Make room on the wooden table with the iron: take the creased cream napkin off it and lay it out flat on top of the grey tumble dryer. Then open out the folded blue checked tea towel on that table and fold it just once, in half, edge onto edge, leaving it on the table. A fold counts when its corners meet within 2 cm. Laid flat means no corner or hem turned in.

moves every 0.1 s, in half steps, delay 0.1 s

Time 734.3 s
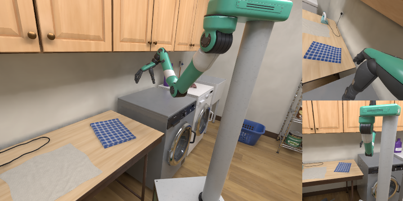C520 R492580578500600500401500484119t521486652i530630654m506630655

hold
R495502487t500506501i500494501m500494500
R488508469t500511501i500489501m500488500
R477514445t500511501i500487501m500488500
R470520424499502501500t500512500i500489500m500488500
R465524409t500512500i500489500m500488500
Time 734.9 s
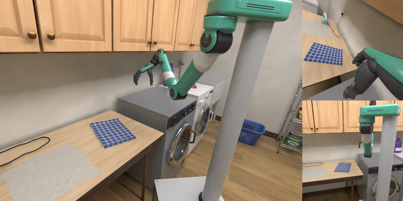C520 R487583567500600500401500485096t521499653i530615655m506617654

R462524406500502503500t500512500i500490500m500488500
R461524405t500513500i500490500m500488500
R462526403t500511500i500489500m500488500
R462526403499500501500t500510500i500489500m500488500
R462524403t500499500i500500499m500499500
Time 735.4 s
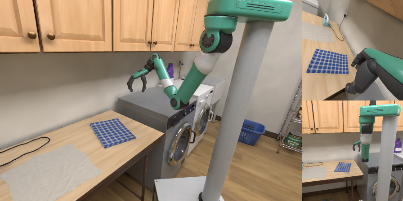C520 R476590540499600500401499486060t521517653i530598655m506598655

R461524405497502503500t500508499i500495499m500497499
R462526406t499500500i500496500m500497500
R463526405500502503500t500504500i500495500
R462524403t500506500i500496500m500498500
R462524403t502519497i500489498m500495498
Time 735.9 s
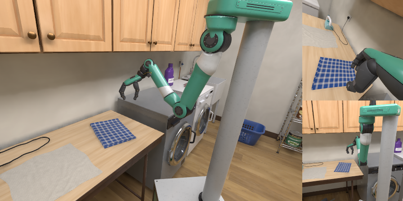C520 R465597514497600501401498488051t521522653i530593654m506593654

R461524405497500503500t500502500i500498500m500499500
R462526403t500495501i500503501m500501501
R463526405499502504500
R462524406
R461524405t500499500i500501500
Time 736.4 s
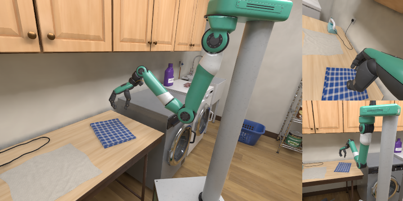C520 R454604487496600500401496490049t521523654i530593655m506593655

R461524405
R462526403499502504500
R461526405
R461526405
R461524405497502503500
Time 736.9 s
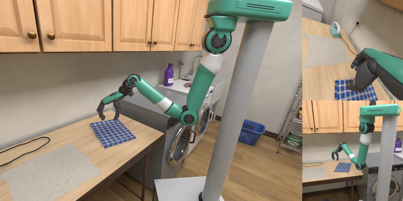C520 R442611460495600500401495491050t521523653i530593655m506593655

R461524405
R461524405
R461524405499500504500
R461524405499502504500
R462528406
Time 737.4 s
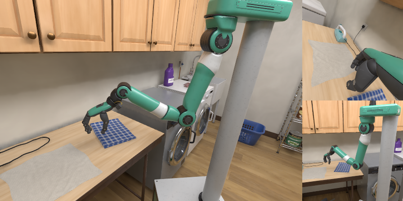C520 R431618434493600500401493492050t521523653i530593655m506593655

R469536408
R482548414499496499500
R497558428500492494500
R511566445500492492500
R517562461498492493500
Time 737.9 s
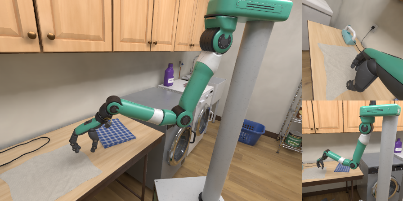C520 R428632412497600500401497488050t521523653i530593655m506593655

R518548478500492494500
R511528491
R506510497499498499500
R500500500
hold
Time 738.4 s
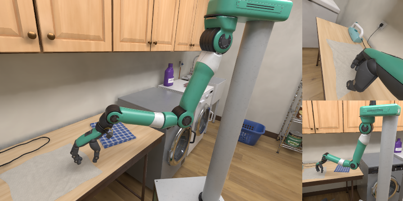C520 R431639409500600500401500484050t521523653i530593655m506593655

hold
hold
R501516501500502500500
R504534501
R504550501500504500500
R506556503500504500500
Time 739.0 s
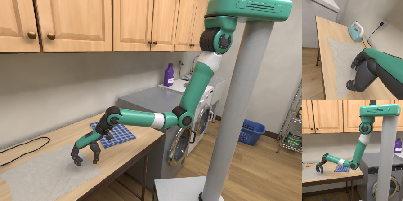C520 R431644409500600500401500486050t521523653i530593655m506593655

R506548503500502500500
R503536503500502500500
R501528501
R500520500
hold
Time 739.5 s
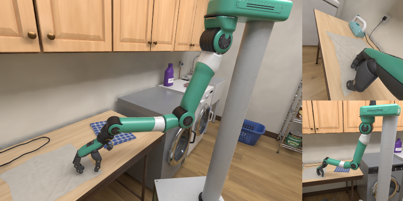C520 R432655409500600500401500488050t521523653i530593655m506593655

R500502500
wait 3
R500502500
R500504500
hold
R501506501
hold
hold
Rt500506500i500495500m500495500
hold
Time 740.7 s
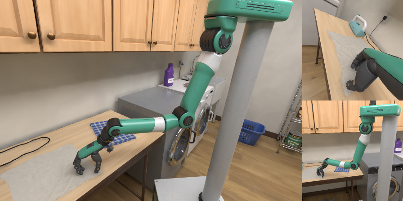C520 R432656409500600500401500488049t521523653i530593655m506593655

Ri500494500m500495500
Rt500505500i500494500m500495500
Rt500505500i500494500m500495500
Rt500505500i500494500m500495500
Rt500506500i500494500m500495500
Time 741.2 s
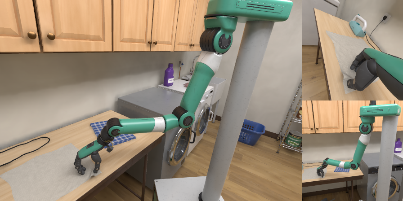C520 R432656409500600500401500488036t521528654i530584655m506584655

Rt500507500i500494500m500495500
R501504499t500507500i500493500m500495500
Rt500508500i500493500m500495500
R500506500t500508499i500493499m500495499
R501506501t500508499i500493499m500494500
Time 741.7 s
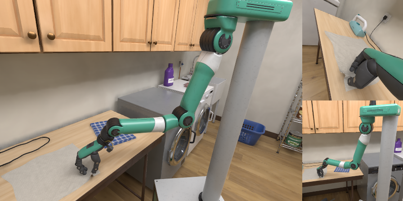C520 R432656409500600500401500488021t521535654i530575655m506577655

Rt500509499i500494500m500495500
Ri500496500m500495500
Rt500506500i500495500m500495500
Rt500506500i500494500m500495500
Rt500507499m500495500
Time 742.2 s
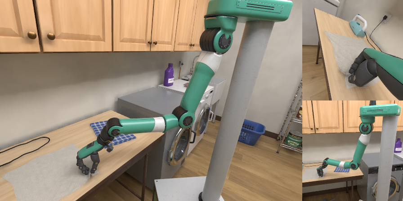C520 R432656409501600500401500488005t521542654i530567655m506569655

Rt500509499i500494499m500495500
Rt500508499m500495500
Rt500507499m500495500
Rt500509499
Rt501510497i500494498m500498499
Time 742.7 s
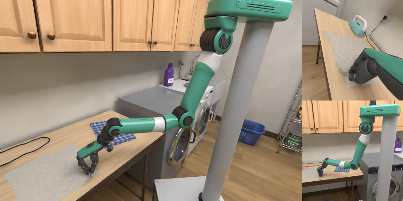C520 R432656409500600500401500488000t521546654i530563655m506561655

Rt502523492i499486494m500494496
Rt504534485i498478490m501490494
R500504500t505537484i498476489m501489494
hold
R500504500
R500506503
hold
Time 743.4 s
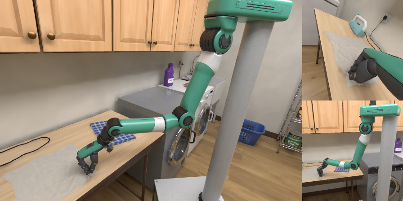C520 R432656409500600500401500488000t520549654i530561655m505560654

hold
R501506501
hold
R499502501
R493490502
R483472500
R473452499
R467440500500498500500
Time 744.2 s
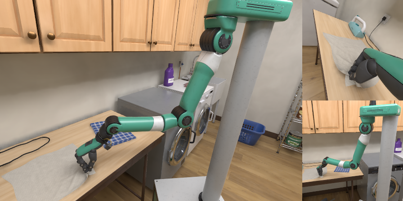C520 R429651409500600500401500488000t520549654i530561655m505560654

R465434500500496500500
R465432500
R466434501500498500500
R469442501
R475454501500498500500
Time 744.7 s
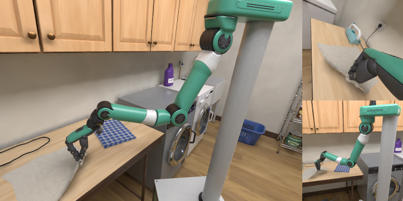C520 R419633410500600500401500485000t520549654i530561655m505560654

R483468500
R493484499
R499496499
hold
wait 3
R499484513500506503500
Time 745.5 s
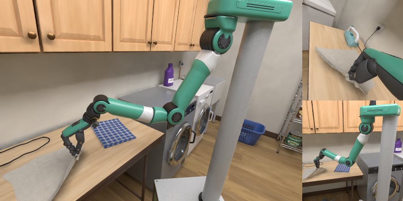C520 R417629410500600500401500485000t520549654i530561655m505560654

R498464528497512506500
R498444545496518510500
R497428558495524514500
R499420562495526514500
R496418565495526514500
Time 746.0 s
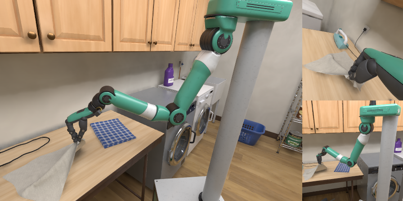C520 R416612422489599497401489503000t520549654i530561654m505560654

R496416565495526514500
R496416565495528514500
R498418567495528517500
R498418567495528517500
R501424569495530514500
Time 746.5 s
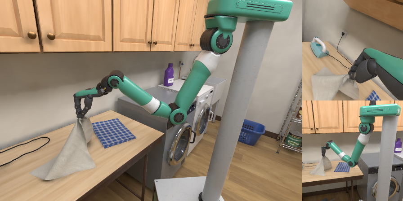C520 R415589441472596495408475530000t520551653i530560654m505560654

R503430572495530514500
R509438578495530517500
R515448580495530517500
R519460584495532511500
R525470587496532507500
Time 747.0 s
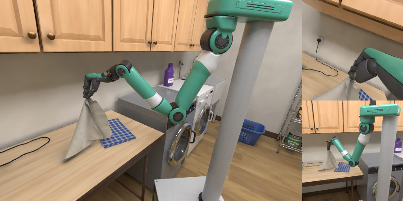C520 R418573463458591500425466556000t520551653i530560654m505560654

R529480591496534507500
R534488592496534507500
R535498594496534507500
R539506595496534507500
R541508596495534506500
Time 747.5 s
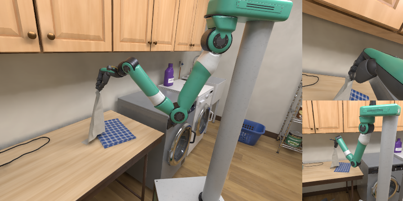C520 R428570489453588509449464578000t520551653i530560654m505560654

R541510596495534506500
R542510595496534507500
R542510595496534507500
R542510595496534504500
R542512595496534504500
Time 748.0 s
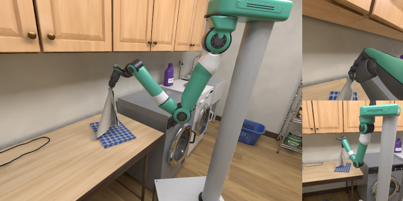C520 R440572516451585519479467592000t520551653i530560654m504560654

R544512594496532504500
R544514594496530504500
R545514595496532502500
R544514594496532502500
R544514594496532504500
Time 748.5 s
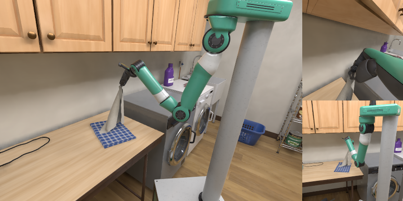C520 R453576543455584529509472596000t520552653i530560654m505560654

R545514592496532504500
R545514592496532502500
R545516592496530502500
R542514589494530503500
R539512584496528502500
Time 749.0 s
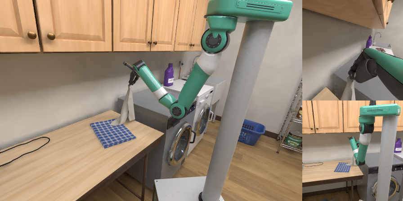C520 R467580568461585537537478590000t520552653i530560654m505559654

R530510564499522501500
R520506543499516501500
R509504522
hold
hold
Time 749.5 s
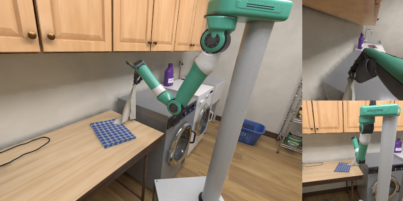C520 R472581579465585540548480586000t520552653i530560654m505559654

hold
hold
hold
hold
hold
hold
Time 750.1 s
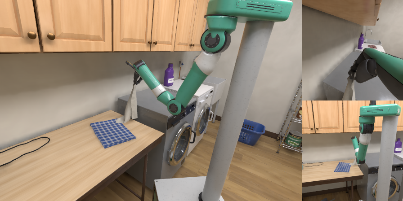C520 R472581579465585540548480586000t520552653i530560654m505559654

hold
hold
hold
hold
hold
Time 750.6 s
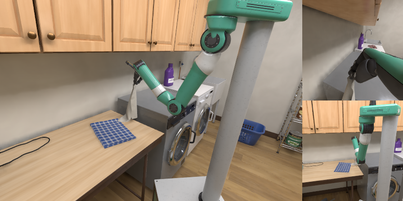C520 R472581579465585540548480586000t520552653i530560654m505559654

hold
hold
hold
hold
hold
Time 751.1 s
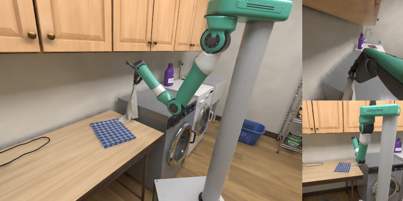C520 R472581579465585540548480586000t520552653i530560654m505559654

hold
hold
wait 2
R508508515499502499500
R515520534496504496500
R521530553494508495500
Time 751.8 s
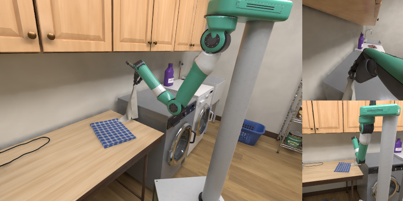C520 R473583581466586539548480585000t520552653i530560654m505559654

R527538567493510493500
R532544574493510493500
R533544575493508493500
R537542574493510493500
R543542571493510493500
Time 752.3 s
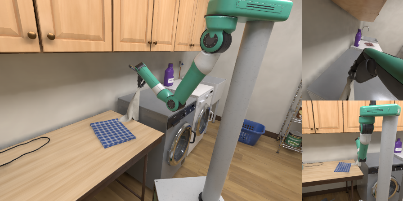C520 R482595600475590535554483582000t520552653i530560654m505559654

R547540567493510493500
R556540563493510493500
R561536561493512493500
R567534555491514495500
R572530549491514495500
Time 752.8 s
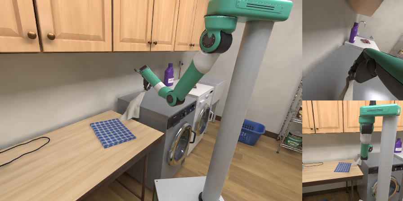C520 R498606618484594529562486578000t520552653i530560654m505559654

R579530542493516496500
R582526536493516496500
R583524532493516496500
R584522530493514496500
R587522527493514496500
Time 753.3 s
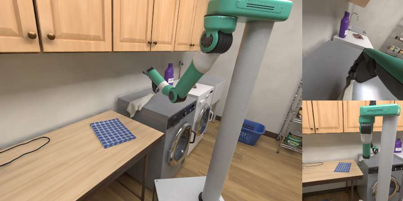C520 R521614628491597523572490569000t520552653i530560654m505559654

R586520526493514496500
R586518526493514496500
R586518526491514497500
R587516524493514496500
R586514523496512496500
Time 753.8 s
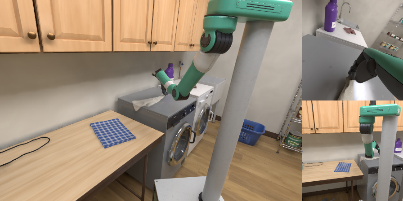C520 R545620635496599516580494559000t520552653i530560654m505559654

R584512524497510497500
R584510522499510499500
R584508522499508499500
R583508520500506497500
R583506520501508499500
